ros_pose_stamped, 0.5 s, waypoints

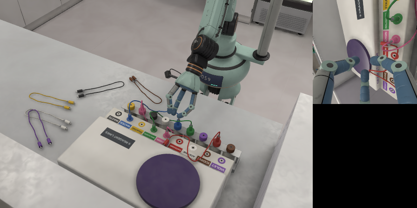R 679 80 254, 75 -5 -66, -52 59 -62, 24, tips 0 -20 147, 17 10 146, -18 10 147. Base. Camera 1360 392 1027, -62 -35 -70, -50 86 1
pose: {position: {x: 0.6790, y: 0.0795, z: 0.2544}, orientation: {x: -0.405, y: 0.817, z: -0.204, w: 0.356}}
gripper: {position: 0.0244}
thumb: {thumb_x: 0.0000, thumb_y: -0.0202, thumb_z: 0.1466}
index: {index_x: 0.0173, index_y: 0.0103, index_z: 0.1463}
middle: {middle_x: -0.0176, middle_y: 0.0101, middle_z: 0.1467}
base: {forward: 0.0000, left: 0.0000, turn_left: 0.000}

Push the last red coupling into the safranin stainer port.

pose: {position: {x: 0.7118, y: 0.0724, z: 0.1852}, orientation: {x: -0.635, y: 0.668, z: -0.269, w: 0.279}}
gripper: {position: 0.0242}
thumb: {thumb_x: 0.0000, thumb_y: -0.0203, thumb_z: 0.1465}
index: {index_x: 0.0174, index_y: 0.0104, index_z: 0.1462}
middle: {middle_x: -0.0177, middle_y: 0.0103, middle_z: 0.1467}
base: {forward: -0.0002, left: 0.0002, turn_left: 0.000}
